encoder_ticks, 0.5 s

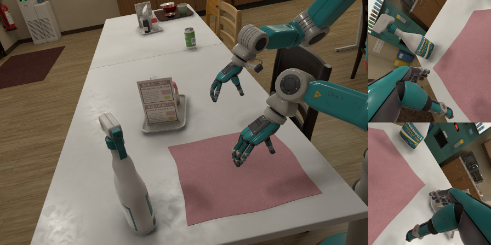R joints 17 38 -19 106 25 -68 26, 371 -196 131, 1 0 -100, 100 2 1, 63, tips 10 -8 81, 14 69 82, 3 70 83, -8 70 80, -19 69 68. L joints 41 25 -57 98 12 -76 57, 387 61 124, 1 0 -100, -100 -2 -1, 63, tips 10 8 81, 14 -69 82, 3 -70 83, -8 -70 80, -19 -69 68. Torso joints 362. Camera 541 549 531, -4 -85 -52, -98 14 -15
2239,2482,1829,3257,2334,1272,2342,63,10,-8,81,14,69,82,3,70,83,-8,70,80,-19,69,68,2509,2334,1405,3161,2185,1179,2698,63,10,8,81,14,-69,82,3,-70,83,-8,-70,80,-19,-69,68,362

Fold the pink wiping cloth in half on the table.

2341,2316,1740,2869,2252,1519,2272,63,10,-8,81,14,69,82,3,70,83,-8,70,80,-19,69,68,2468,2257,1385,2872,2102,1427,2714,63,10,8,81,14,-69,82,3,-70,83,-8,-70,80,-19,-69,68,362
